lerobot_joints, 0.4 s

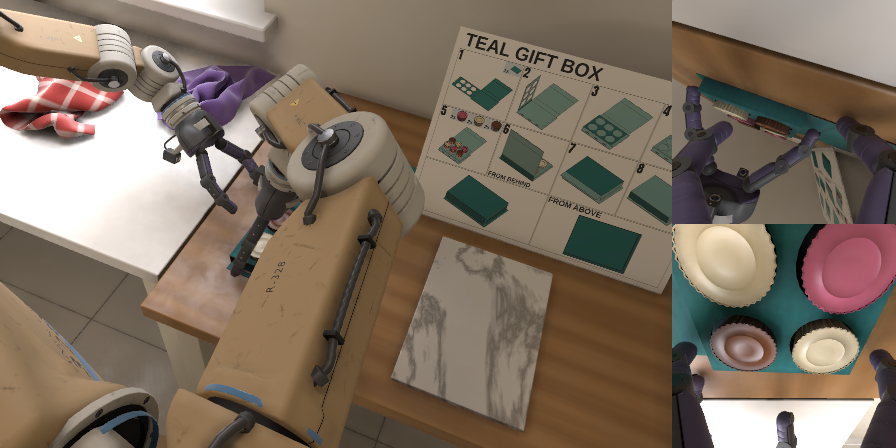R joints 99 -8 -122 57 -50 29 -21, 461 1 20, -3 26 -97, -99 -12 0, 126, tips 0 -84 141, 0 84 141. L joints 85 19 -122 52 -7 54 2, 503 69 34, -9 -82 -57, 92 15 -37, 93, tips 0 55 146, 0 -55 147. Torso joints 445. Base. Camera 17 -355 710, 58 30 -76, 53 -85 6
{"right_j1.pos": 99.2, "right_j2.pos": -8.2, "right_j3.pos": -121.6, "right_j4.pos": 57.4, "right_j5.pos": -49.7, "right_j6.pos": 29.0, "right_j7.pos": -21.1, "right_grip.pos": 100, "right_thumb_x.pos": 0.0, "right_thumb_y.pos": -83.5, "right_thumb_z.pos": 140.8, "right_index_x.pos": 0.0, "right_index_y.pos": 83.5, "right_index_z.pos": 140.9, "left_j1.pos": 85.3, "left_j2.pos": 18.9, "left_j3.pos": -122.4, "left_j4.pos": 52.5, "left_j5.pos": -7.3, "left_j6.pos": 54.0, "left_j7.pos": 1.5, "left_grip.pos": 74, "left_thumb_x.pos": 0.0, "left_thumb_y.pos": 55.0, "left_thumb_z.pos": 146.1, "left_index_x.pos": 0.0, "left_index_y.pos": -54.6, "left_index_z.pos": 146.8, "t1.pos": 444.6, "forward.pos": 0.0, "left.pos": 0.0, "turn_left.pos": 0.0}

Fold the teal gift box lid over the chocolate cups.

{"right_j1.pos": 99.0, "right_j2.pos": -8.2, "right_j3.pos": -121.7, "right_j4.pos": 57.4, "right_j5.pos": -49.6, "right_j6.pos": 28.8, "right_j7.pos": -21.1, "right_grip.pos": 100, "right_thumb_x.pos": 0.0, "right_thumb_y.pos": -80.1, "right_thumb_z.pos": 142.2, "right_index_x.pos": 0.0, "right_index_y.pos": 76.8, "right_index_z.pos": 144.1, "left_j1.pos": 85.2, "left_j2.pos": 18.8, "left_j3.pos": -122.4, "left_j4.pos": 52.2, "left_j5.pos": -7.4, "left_j6.pos": 54.3, "left_j7.pos": 1.7, "left_grip.pos": 76, "left_thumb_x.pos": 0.0, "left_thumb_y.pos": 56.9, "left_thumb_z.pos": 145.8, "left_index_x.pos": 0.0, "left_index_y.pos": -55.0, "left_index_z.pos": 146.8, "t1.pos": 444.6, "forward.pos": 0.0, "left.pos": 0.0, "turn_left.pos": 0.0}
